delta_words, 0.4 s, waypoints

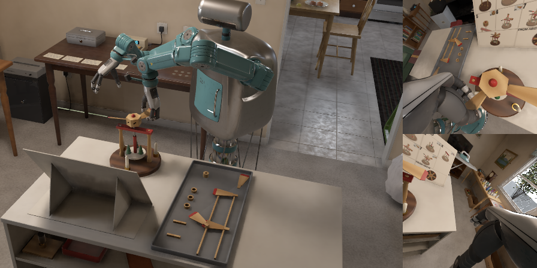R -381 927 1864, 0 100 0, -83 0 -56, 96, tips 15 -12 123, 21 106 124, 4 106 125. L -180 936 1654, -30 89 34, -60 -45 66, 27, tips 15 -26 125, 20 -67 125, 4 -69 125. Base. Camera 1157, 3 53 85, 100 -6 0

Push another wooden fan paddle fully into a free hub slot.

R right 0 L near 1 tipaway 0 open 5t500503500i500497500m500497500 B500500500
